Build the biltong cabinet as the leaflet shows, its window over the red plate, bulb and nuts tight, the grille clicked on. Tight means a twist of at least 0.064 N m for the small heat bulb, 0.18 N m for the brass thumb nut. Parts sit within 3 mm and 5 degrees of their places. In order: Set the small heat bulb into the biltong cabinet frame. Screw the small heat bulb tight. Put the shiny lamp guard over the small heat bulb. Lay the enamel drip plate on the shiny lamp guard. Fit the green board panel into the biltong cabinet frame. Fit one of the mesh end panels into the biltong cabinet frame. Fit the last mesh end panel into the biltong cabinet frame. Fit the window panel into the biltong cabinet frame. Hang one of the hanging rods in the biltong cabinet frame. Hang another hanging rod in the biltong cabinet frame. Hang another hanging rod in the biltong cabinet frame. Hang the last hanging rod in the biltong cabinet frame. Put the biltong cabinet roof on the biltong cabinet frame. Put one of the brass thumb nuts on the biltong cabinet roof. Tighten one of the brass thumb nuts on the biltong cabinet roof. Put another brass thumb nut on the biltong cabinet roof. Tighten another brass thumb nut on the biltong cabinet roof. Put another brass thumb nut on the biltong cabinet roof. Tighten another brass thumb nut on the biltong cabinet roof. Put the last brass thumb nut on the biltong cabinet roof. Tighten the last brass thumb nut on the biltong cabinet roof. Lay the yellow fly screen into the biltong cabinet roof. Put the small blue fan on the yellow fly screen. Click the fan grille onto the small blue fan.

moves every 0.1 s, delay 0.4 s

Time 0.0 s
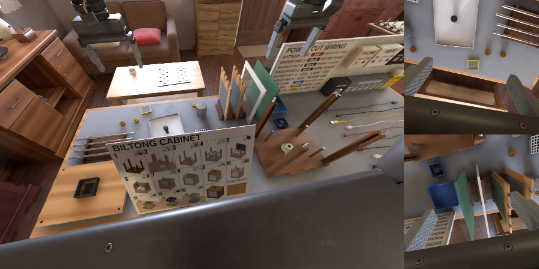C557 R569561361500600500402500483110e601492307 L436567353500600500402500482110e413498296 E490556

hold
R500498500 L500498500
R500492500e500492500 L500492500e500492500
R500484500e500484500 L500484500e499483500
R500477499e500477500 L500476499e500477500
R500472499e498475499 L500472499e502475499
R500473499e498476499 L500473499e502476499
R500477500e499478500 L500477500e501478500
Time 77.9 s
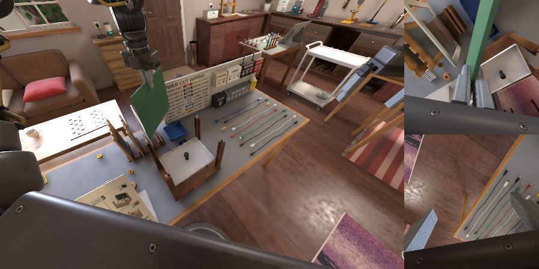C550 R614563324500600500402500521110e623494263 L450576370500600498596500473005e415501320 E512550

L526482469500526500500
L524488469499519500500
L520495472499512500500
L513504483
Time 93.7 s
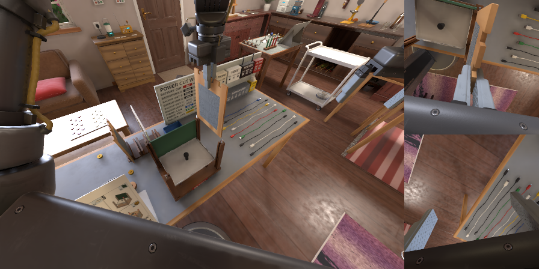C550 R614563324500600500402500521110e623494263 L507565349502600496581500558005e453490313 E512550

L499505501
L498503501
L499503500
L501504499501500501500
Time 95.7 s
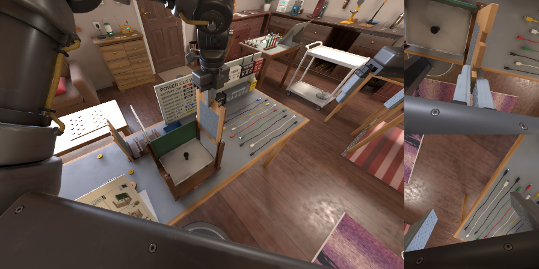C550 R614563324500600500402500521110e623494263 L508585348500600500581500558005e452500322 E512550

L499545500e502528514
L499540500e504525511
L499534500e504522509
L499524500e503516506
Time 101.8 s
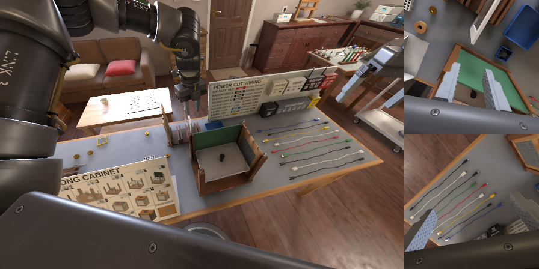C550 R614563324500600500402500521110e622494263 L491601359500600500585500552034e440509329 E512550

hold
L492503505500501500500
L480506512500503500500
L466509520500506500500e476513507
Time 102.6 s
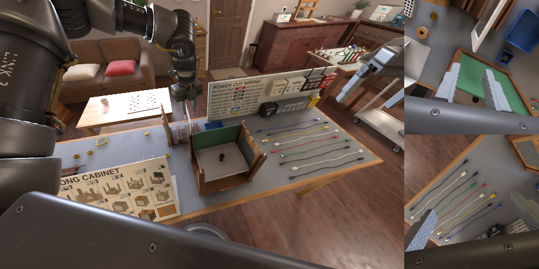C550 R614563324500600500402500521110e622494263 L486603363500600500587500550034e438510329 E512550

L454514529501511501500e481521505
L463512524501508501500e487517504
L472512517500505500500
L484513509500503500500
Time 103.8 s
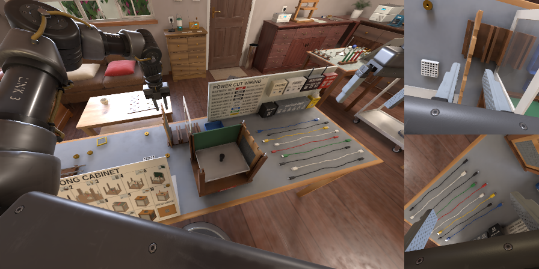C550 R614563324500600500402500521110e623494263 L450618385500600500597500524034e418528335 E512550

L500525499500499500500
L500522499
L500515499
L501507499
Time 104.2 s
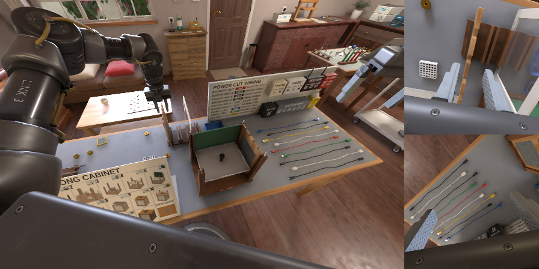C550 R614563324500600500402500521110e623494263 L450622385500600500597500524034e418531336 E512550

L501502499
hold
L500500500500500500466
hold
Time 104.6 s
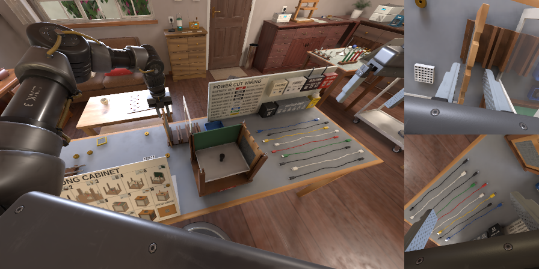C550 R614563324500600500402500521110e623494263 L450630384500600500597500524034e417537337 E512550

hold
hold
hold
hold
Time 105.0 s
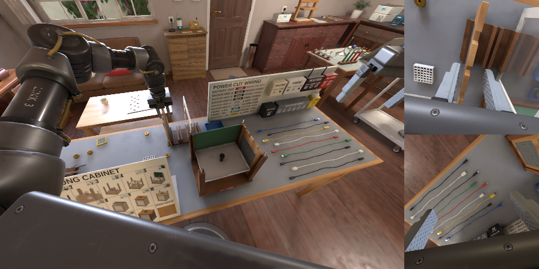C550 R614563324500600500402500521110e623494263 L451630384500600500597500524034e417537337 E512550

hold
hold
hold
hold
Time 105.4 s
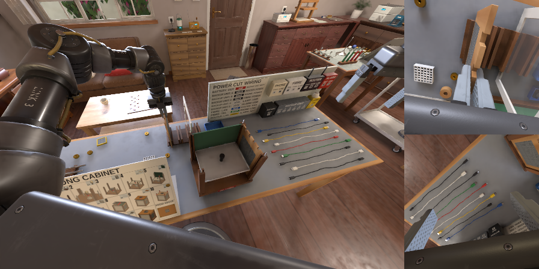C550 R614563324500600500402500521110e623494263 L451630384500600500597500524005e417537337 E512550

L500488500
L500476500
L500466499
L501463497
L505466492
L511470485
L518467476
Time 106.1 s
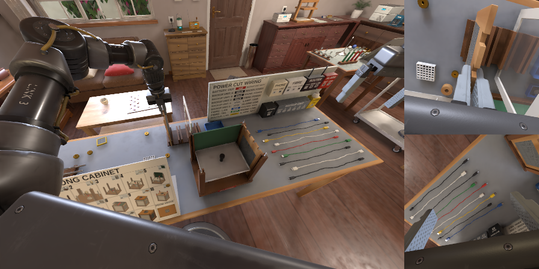C550 R614563324500600500402500521110e623494263 L451624384500600500597500524005e417534336 E512550

L524459468499500500500e502464486
L526454461e504459483
L525452458498500500500e505456479
L524451458e504459477
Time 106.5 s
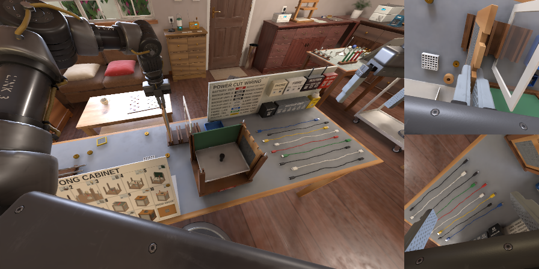C550 R614563324500600500402500521110e623494263 L454610380500600500597500524005e416526334 E512550

L523450458e506458474
L523451457498499499500e507460472
L524453456e507465473
L526457455e511467472
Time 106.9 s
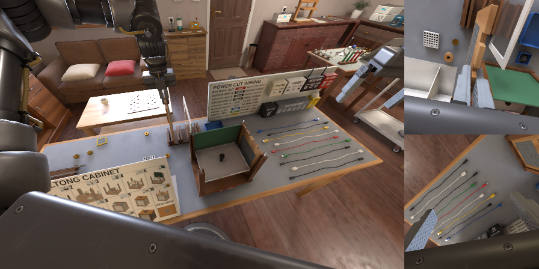C550 R614564324500600500402500521110e623494263 L464591364500600499597500524005e417511327 E512550

L529460455499500500500e515468472
L533469456498500500500e518476479
L536480459e519486488
L533492466e519493495
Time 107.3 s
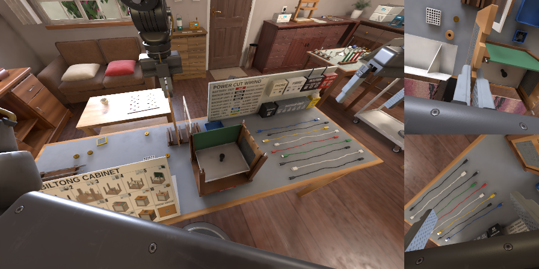C550 R614563324500600500402500521110e623494263 L474571346501600498597500525005e419494316 E512550

L528500473e517497500
L518507483e511502505
L509511491e505505507
L503509497e501505505
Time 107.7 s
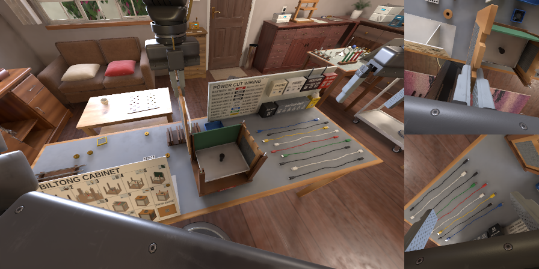C550 R614563324500600500402500521110e623494263 L487560329501600497597500525005e426484307 E512550

Le500502502
hold
hold
hold
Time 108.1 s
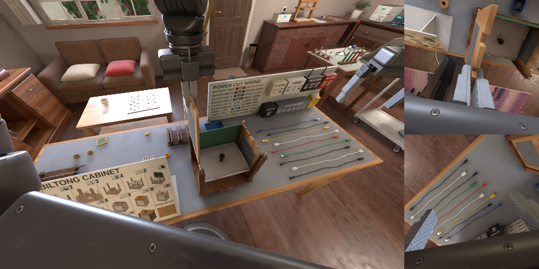C550 R614563324500600500402500521110e623494263 L494563322501600496597500526005e430484308 E512550

L501502498499499500500
L501504497
L501505498
L500506500
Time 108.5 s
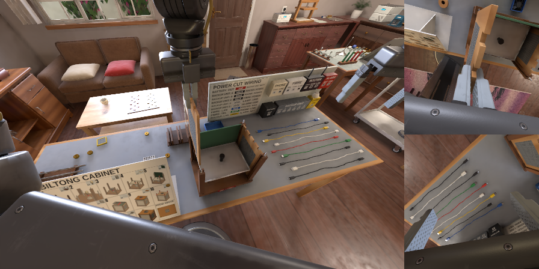C550 R614563324500600500402500521110e623494263 L494564322501600496597500525005e431485308 E512550

L500508500
L500510499
L500510499
L500508500
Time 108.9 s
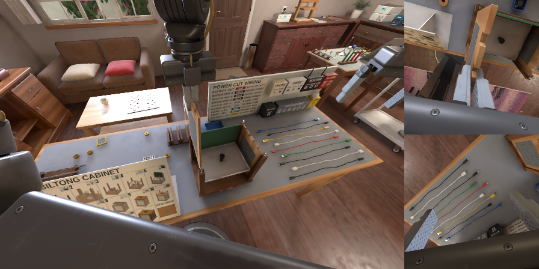C550 R614563324500600500402500521110e623494263 L494565321501600495596500526005e431485309 E512550

L500505501
L500504501
L500504500
L500505498501500500500
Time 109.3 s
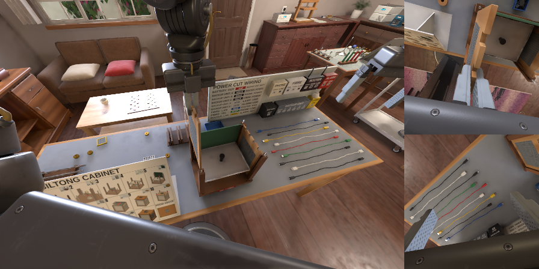C550 R614563324500600500402500521110e623494263 L494569321501600495596500526005e431487311 E512550

L500504495503500500500
L500503493504500501500
L501501494
hold
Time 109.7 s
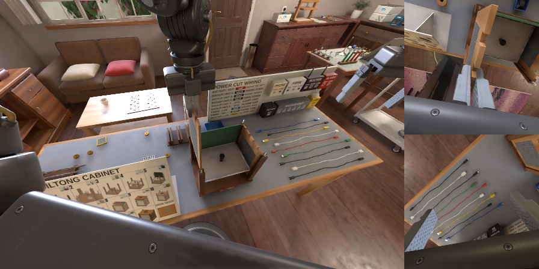C550 R614563324500600500402500521110e623494263 L494571321501600495596500526005e431489313 E512550

hold
hold
L499512500
L499524500
